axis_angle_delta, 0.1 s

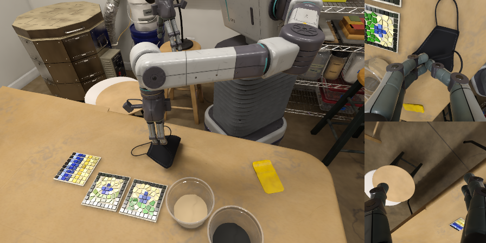R 563 57 963, 0 0 -100, 0 100 0, 126, tips 0 -75 146, 12 74 147, -12 74 147. L 759 383 836, 5 14 -99, -52 -84 -15, 0, tips 0 8 147, 12 -3 148, -12 -3 148. Camera 883 790 1310, -32 -64 -70, -88 48 -5

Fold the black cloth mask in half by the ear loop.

right position: 0.0 0.0 0.0; rotation: 0.47 -0.86 0.21 0.1
left position: 0.2 -0.1 -0.2; rotation: -0.06 0.03 -1.00 0.7; thumb: 0.0 -0.4 -0.1; index: 0.0 0.4 -0.2; middle: 0.0 0.5 -0.2
